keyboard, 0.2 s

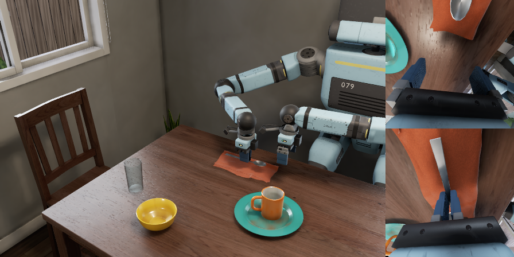R 193 892 1404, 0 100 0, 55 0 83, 8. L 342 824 1312, 0 100 0, 50 0 86, 94. Camera 939, -1 47 88, 100 3 0

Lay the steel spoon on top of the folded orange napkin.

R> f11 x8
